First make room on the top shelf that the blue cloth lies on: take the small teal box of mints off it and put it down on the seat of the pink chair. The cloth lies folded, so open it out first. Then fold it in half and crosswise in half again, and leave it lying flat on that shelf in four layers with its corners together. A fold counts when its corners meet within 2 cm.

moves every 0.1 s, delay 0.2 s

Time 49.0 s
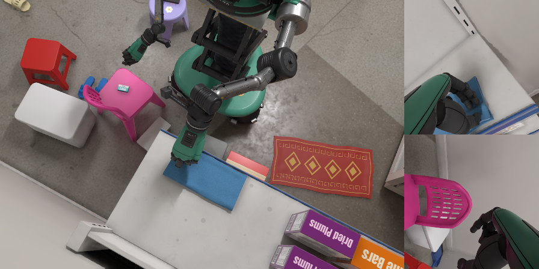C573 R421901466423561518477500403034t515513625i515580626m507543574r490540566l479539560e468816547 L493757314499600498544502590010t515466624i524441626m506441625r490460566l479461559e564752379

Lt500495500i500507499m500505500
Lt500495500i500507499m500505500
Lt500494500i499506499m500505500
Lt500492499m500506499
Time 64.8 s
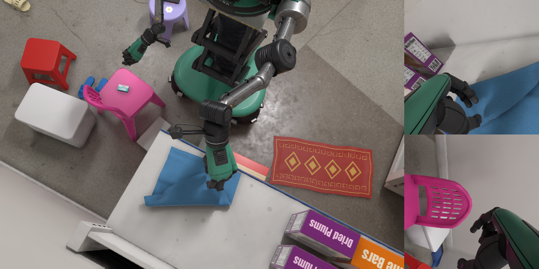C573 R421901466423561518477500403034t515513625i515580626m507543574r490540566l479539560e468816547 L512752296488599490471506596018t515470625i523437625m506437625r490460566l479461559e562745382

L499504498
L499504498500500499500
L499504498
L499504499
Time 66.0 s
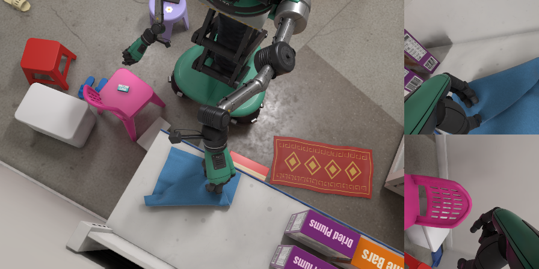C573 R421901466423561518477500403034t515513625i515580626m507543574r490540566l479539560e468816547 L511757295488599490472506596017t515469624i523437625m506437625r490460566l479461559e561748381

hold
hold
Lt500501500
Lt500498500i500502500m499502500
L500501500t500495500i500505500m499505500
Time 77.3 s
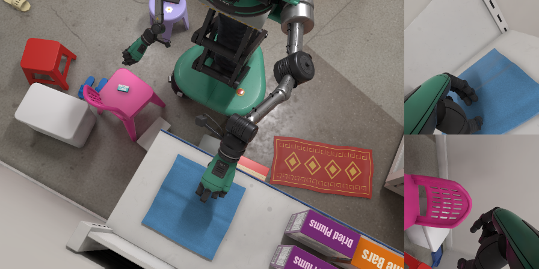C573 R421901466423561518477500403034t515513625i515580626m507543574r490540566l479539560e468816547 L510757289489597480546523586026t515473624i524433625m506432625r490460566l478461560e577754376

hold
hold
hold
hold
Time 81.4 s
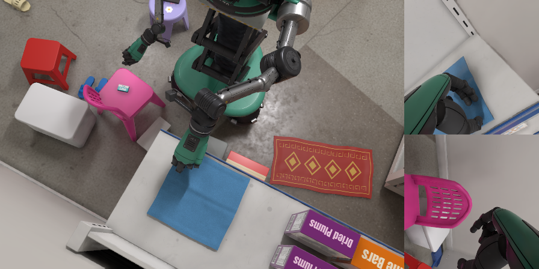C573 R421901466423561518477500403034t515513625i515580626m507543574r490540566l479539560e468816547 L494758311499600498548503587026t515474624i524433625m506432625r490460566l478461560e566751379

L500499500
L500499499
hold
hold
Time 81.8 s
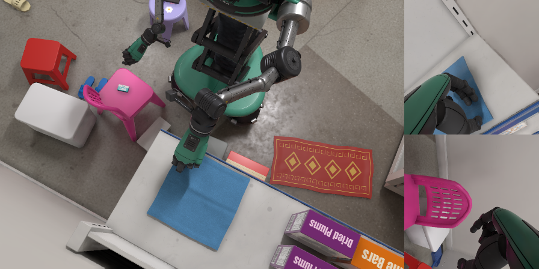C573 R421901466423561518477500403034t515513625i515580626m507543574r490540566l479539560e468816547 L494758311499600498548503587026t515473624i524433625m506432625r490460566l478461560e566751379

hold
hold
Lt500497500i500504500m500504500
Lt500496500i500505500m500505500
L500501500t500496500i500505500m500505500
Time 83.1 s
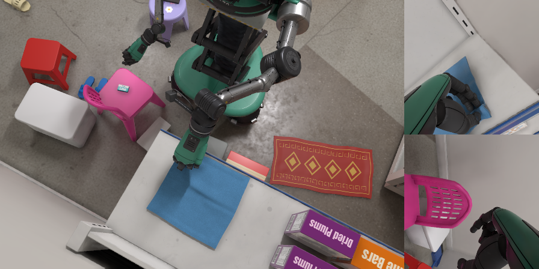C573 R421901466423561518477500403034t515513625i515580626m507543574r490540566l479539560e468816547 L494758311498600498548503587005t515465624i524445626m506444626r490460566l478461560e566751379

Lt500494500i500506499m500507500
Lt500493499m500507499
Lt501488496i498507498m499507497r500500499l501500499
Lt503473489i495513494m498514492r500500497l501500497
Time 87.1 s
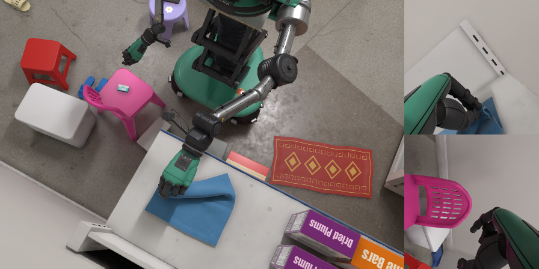C573 R421901466423561518477500403034t515513625i515580626m507543574r490540566l479539560e468816547 L480752285469580448541560569000t514462625i525452625m507450626r490457556l478458551e565760378

hold
hold
Lt505466484i494515493m498516490r500500501l500500501
Lt503483493i498502498m499503495r500500503l500500503
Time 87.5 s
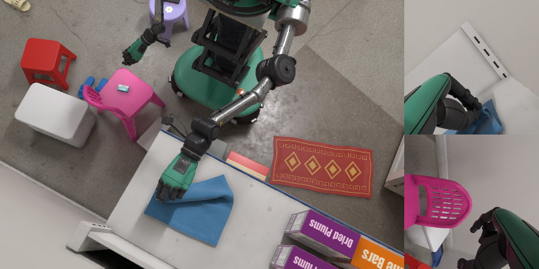C573 R421901466423561518477500403034t515513625i515580626m507543574r490540566l479539560e468816547 L479753283467577445540564566000t514462625i525452625m507450626r490457556l478458551e565761378

Lt501504498i499487500m500489498r500502507l501502506
Lt501512500i499482501m500485499r500503508l501502507
Lt501515501i499483500m500485500r500502506
Lt500512501r500501503l500501503
Lt500504500i500497499m500497500r500500502
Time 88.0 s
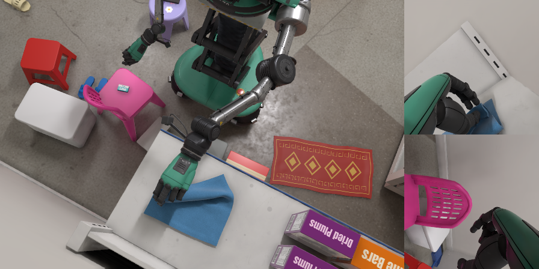C573 R421901466423561518477500403034t515513625i515580626m507543574r490540566l479539560e468816547 L479753283467577445540564566015t515467624i524438626m506438625r490460563l479460557e565761378

hold
Lt500499500i500501500
Lm500501500
L500494500
L499485498500499501500
L502479499501498501500
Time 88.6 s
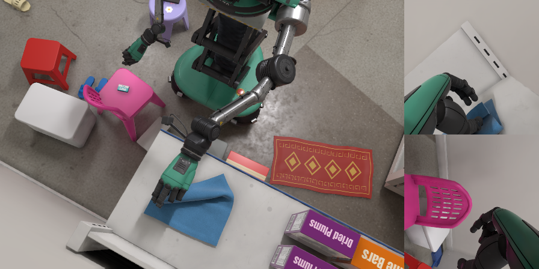C573 R421901466423561518477500403034t515513625i515580626m507543574r490540566l479539560e468816547 L479753283467577445540564566027t515474624i524432625m506432625r490460566l478461559e564760378

L506482501503496500500
L514485502505492500500
L522489504509489500500
L527491506511487500500e509487498
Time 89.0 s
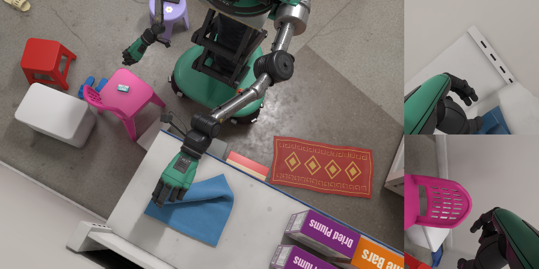C573 R421901466423561518477500403034t515513625i515580626m507543574r490540566l479539560e468816547 L481746283469578446536562570026t515474624i524432625m506433625r490460566l478461559e562755380

L529492507512487500500
L529493508512487500500
L529496508512486500500
L527500508512486500500
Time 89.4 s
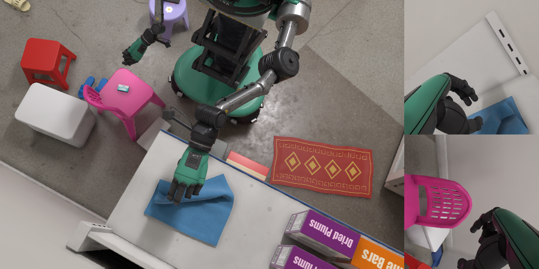C573 R421901466423561518477500403034t515513625i515580626m507543574r490540566l479539560e468816547 L491743285477585453524552582026t515474624i524432625m506433625r490460566l478461559e566751379

L525502507513487501500
L524503507513487501500
L523506507513486501500
L523507507512486501500
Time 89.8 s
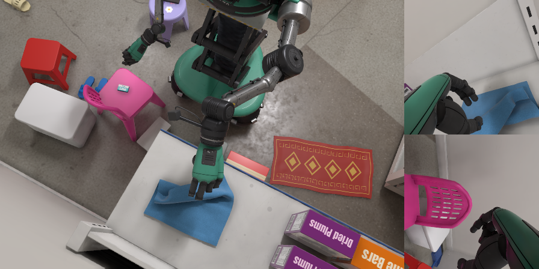C573 R421901466423561518477500403034t515513625i515580626m507543574r490540566l479539560e468816547 L503742288484592465505536593026t515474624i524432625m506433625r490460566l478461559e568748379

L523507507512487501500
L522507506512487501500
L518507505512487501500
L514508503509490501500
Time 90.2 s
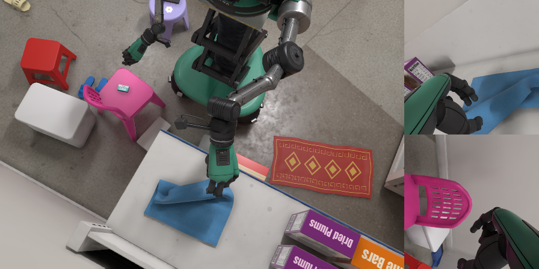C573 R421901466423561518477500403034t515513625i515580626m507543574r490540566l479539560e468816547 L513745292488597479486519597026t515474624i524432625m506433625r490460566l478461559e567745380

L510512500505494500500
L507512499
hold
hold
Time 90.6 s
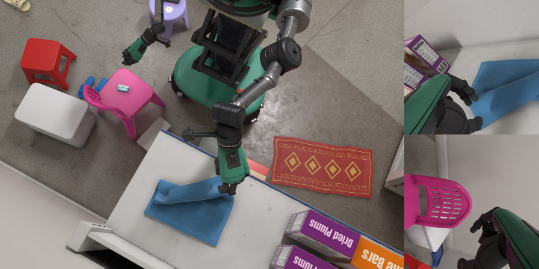C573 R421901466423561518477500403034t515513625i515580626m507543574r490540566l479539560e468816547 L520750293489599491471506595026t515474624i524432625m506433625r490460566l478461559e566744381

hold
hold
hold
L500500499
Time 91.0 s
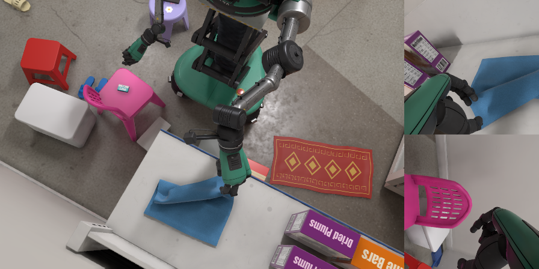C573 R421901466423561518477500403034t515513625i515580626m507543574r490540566l479539560e468816547 L520751293489599491471506596026t515474624i524432625m506433625r490460566l478461559e567745380

L500502498
L499504498
L498505498501500500500
L498505498
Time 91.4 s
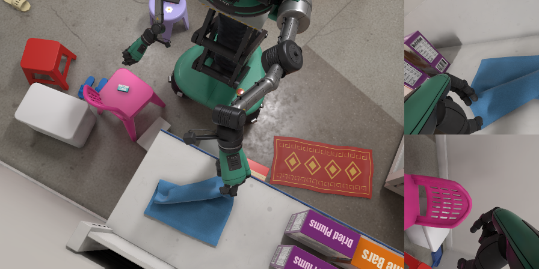C573 R421901466423561518477500403034t515513625i515580626m507543574r490540566l479539560e468816547 L520752293489599491471506596026t515474624i524432625m506433625r490460566l478461559e566745380

L498504498
L499505498
L499504498
L498504498
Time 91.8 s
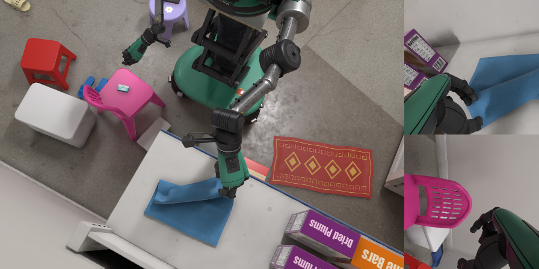C573 R421901466423561518477500403034t515513625i515580626m507543574r490540566l479539560e468816547 L519754292489599492471505596026t515474624i524432625m506433625r490460566l478461559e564745381

L498505498500501500500
L499505499
L500505499
L501505500
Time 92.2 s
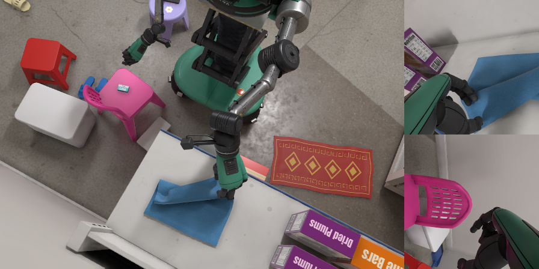C573 R421901466423561518477500403034t515513625i515580626m507543574r490540566l479539560e468816547 L518756291489599492472505596026t515474624i524432625m506433625r490460566l478461559e564746381

L500506500
L500506500
L500500500
hold
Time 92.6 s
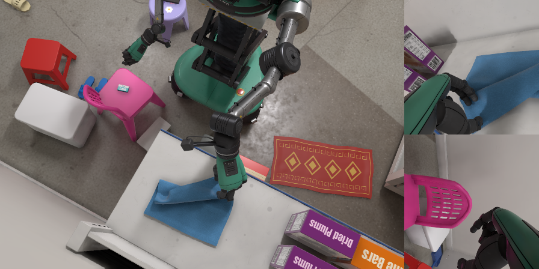C573 R421901466423561518477500403034t515513625i515580626m507543574r490540566l479539560e468816547 L518758291489599491472505596026t515474624i524432625m506433625r490460566l478461559e565748380

Li500501500
L500500500
hold
hold
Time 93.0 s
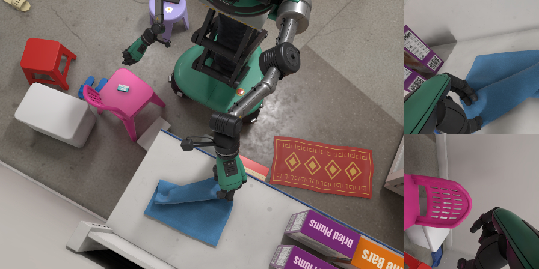C573 R421901466423561518477500403034t515513625i515580626m507543574r490540566l479539560e468816547 L518758291489599492472505596026t515474624i524433625m506433625r490460566l478461559e565747380

Li500501500
Lt500495500i500505500m500505500
L500501500
Li500505500m500505500
Lt500496500i500506500m500505500
Lt500496500m500505500
Lt500496500i500506500m500505500
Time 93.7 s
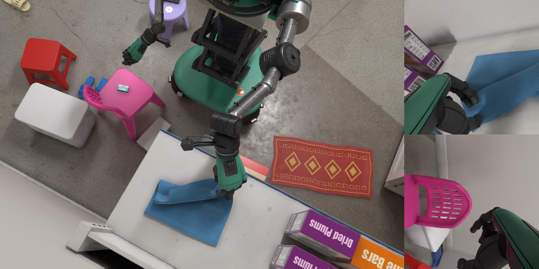C573 R421901466423561518477500403034t515513625i515580626m507543574r490540566l479539560e468816547 L518758291489599492472505596017t515469624i524438626m506437625r490460566l478461559e565747380

L500501500t500496500i500506500m500505500
Lt499496500i500506500m500505500
Lt499495500i500506500m500505500
Lt499495500i500507499m500506500
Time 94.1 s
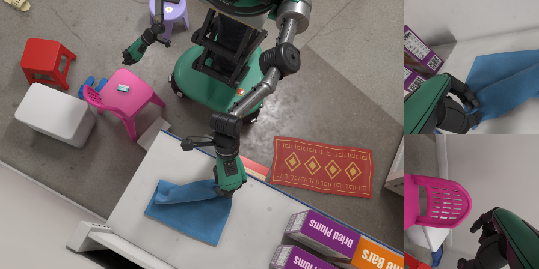C573 R421901466423561518477500403034t515513625i515580626m507543574r490540566l479539560e468816547 L518758291489599492472505596006t516465625i524445626m506443626r490460566l478461559e565747380

Lt500494500m500506500
L500502499t500493499m500507499
Lt500494498m500503498
L500502500t502479492i497509496m499510494r500500498l501500499
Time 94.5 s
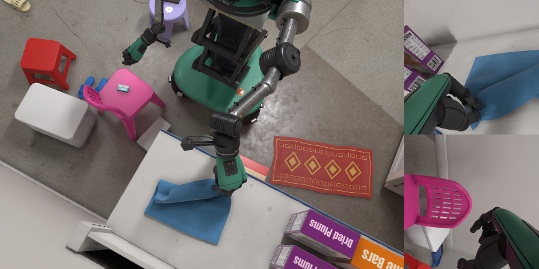C573 R421901466423561518477500403034t515513625i515580626m507543574r490540566l479539560e468816547 L518758291489599491472505596000t515464626i525450626m507447627r490460566l478461559e565747380

Lt503467485i494515493m498516491r500500497l501500497
L500501499t505460480i493518491m497519489
Lr500500497
Li495511494r500500497l501500498
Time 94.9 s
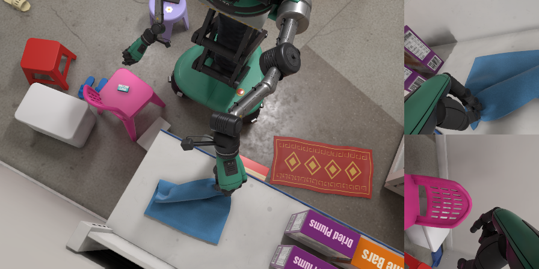C573 R421901466423561518477500403034t515513625i515580626m507543574r490540566l479539560e468816547 L518758291489599491472505596000t515462625i524455624m506448626r490460564l479461557e565747380

Ll501499498
Lr500500497l500499498
L500500500l500500498
L501497498498500501500r500499497l500500498
L502491496495499502500l500499498
L503487494494499503500r500499498
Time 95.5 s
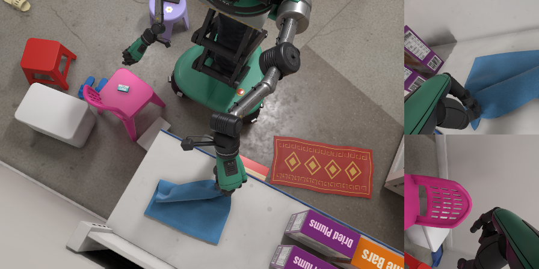C573 R421901466423561518477500403034t515513625i515580626m507543574r490540566l479539560e468816547 L518758291489599491472505596000t514460625i522456623m507448626r490460559l479460554e566747380

L502486495494500503500l500499499
L502490497495500502500r499499499l500499499
L501496498
hold
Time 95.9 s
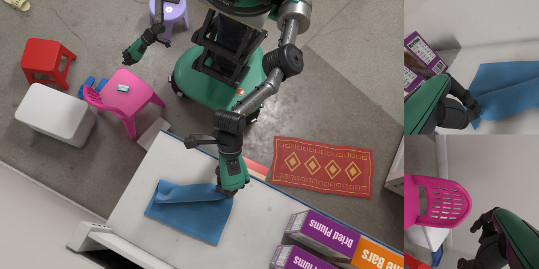C573 R421901466423561518477500403034t515513625i515580626m507543574r490540566l479539560e468816547 L519753288485598484471511595000t514460625i522456623m507448626r490459557l479459552e568748379

L499499500r500499499
hold
Lr500499499
hold
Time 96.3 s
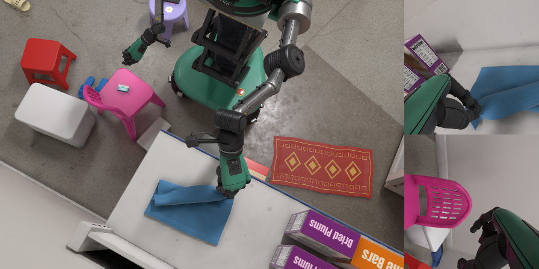C573 R421901466423561518477500403034t515513625i515580626m507543574r490540566l479539560e468816547 L519752288485597482471513595000t514460625i522456623m507448626r490458557l478458551e568748379

hold
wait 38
L500499497498503498500
L499497494496506496500
L498496491493508495500
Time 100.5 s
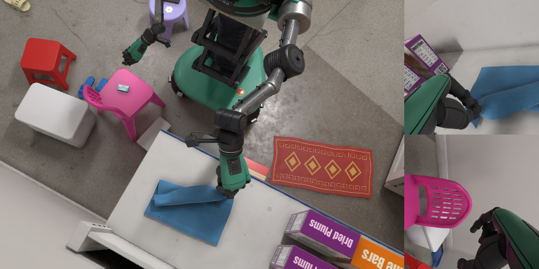C573 R421901466423561518477500403034t515513625i515580626m507543574r490540566l479539560e468816547 L519752288485597482471513595000t514460625i522456623m507448626r490457556l478458551e568748379

L497495489492510494500
L497495487491512492500
L496495486490513492500
L497497486490513492500
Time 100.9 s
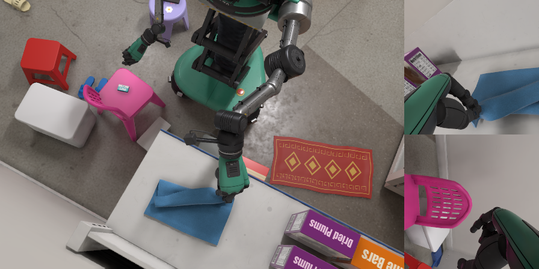C573 R421901466423561518477500403034t515513625i515580626m507543574r490540566l479539560e468816547 L519751284489596475483523596000t514460625i522456623m507448626r490457556l478458551e569748379

L497498486490513493500
L498499485489512496500
L498502484488512499500
L498506483488513501500
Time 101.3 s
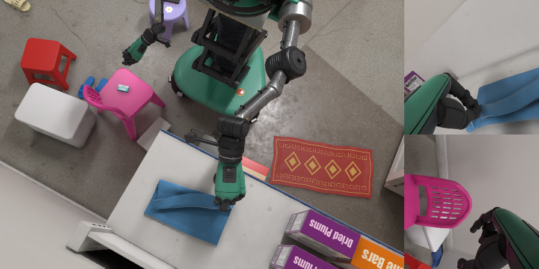C573 R421901466423561518477500403034t515513625i515580626m507543574r490540566l479539560e468816547 L517749278495593463505537593000t514460625i522456623m507448626r490457556l478458551e570750378

L499508483488513503500
L499508484488512503500
L499508485489511503500
L499506488491509503500
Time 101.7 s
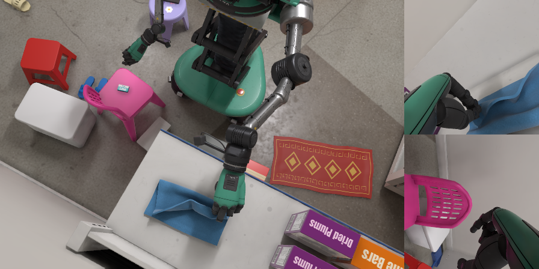C573 R421901466423561518477500403034t515513625i515580626m507543574r490540566l479539560e468816547 L516751269485584448522554581000t514460625i522456623m507448626r490457556l478458551e578758376

L500505491494506502500
L500502496
L500501499499501501500
hold
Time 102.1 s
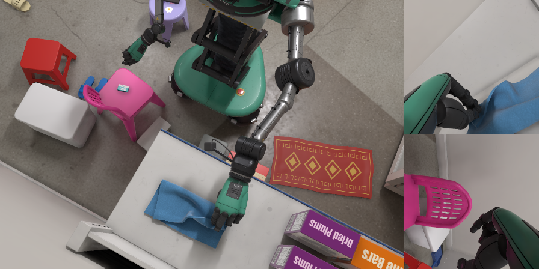C573 R421901466423561518477500403034t515513625i515580626m507543574r490540566l479539560e468816547 L515753264477577441529563572000t514460625i522457623m507448626r490457556l478458551e580761375

hold
hold
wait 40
L498498499497500501500
L496496498494501502500
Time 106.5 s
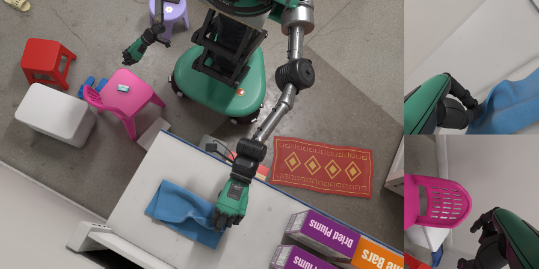C573 R421901466423561518477500403034t515513625i515580626m507543574r490540566l479539560e468816547 L515754264476577441529564571000t514460625i522457623m507448626r490457556l478458551e580762375

L495495498492503503500
L494494498491503504500
L495495497492502504500
L496496498494502503500
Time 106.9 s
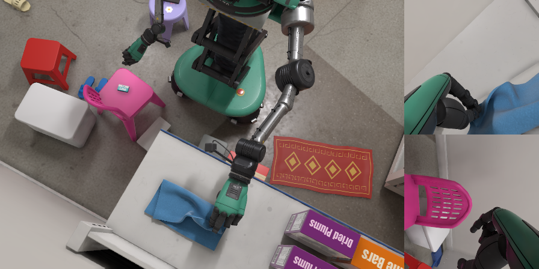C573 R421901466423561518477500403034t515513625i515580626m507543574r490540566l479539560e468816547 L513752263471570435529571564000t514460625i522457623m507448626r490457556l478458551e581764375

L498498499
hold
L500499500499500500500
hold
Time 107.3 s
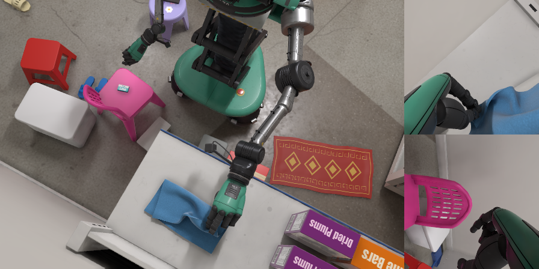C573 R421901466423561518477500403034t515513625i515580626m507543574r490540566l479539560e468816547 L512750262468565431527576559000t514460625i522457623m507448626r490457556l478458551e580765375

hold
hold
hold
hold
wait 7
